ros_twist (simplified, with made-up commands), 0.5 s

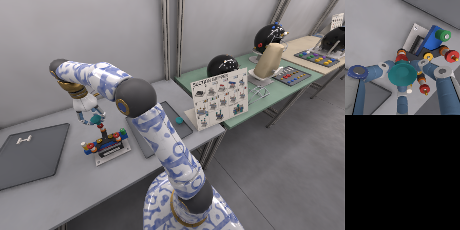R 544 225 191, 0 0 -100, -100 9 0, 31, tips 0 -24 146, 20 11 146, -21 11 146. Base. Head -30 47. Camera 9 111 657, 59 -34 -73, -50 -87 0

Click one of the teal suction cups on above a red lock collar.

twist: {linear: {x: 0.003, y: 0.002, z: -0.006}, angular: {x: 0.00, y: 0.00, z: 0.00}}
gripper: {position: 0.015}
thumb: {thumb_x: 0.000, thumb_y: 0.003, thumb_z: 0.000}
index: {index_x: -0.006, index_y: -0.002, index_z: -0.002}
middle: {middle_x: 0.006, middle_y: -0.002, middle_z: -0.003}
cmd_vel: {linear: {x: 0.000, y: 0.000}, angular: {z: 0.000}}
head: {pan: 0.00, tilt: 0.00}
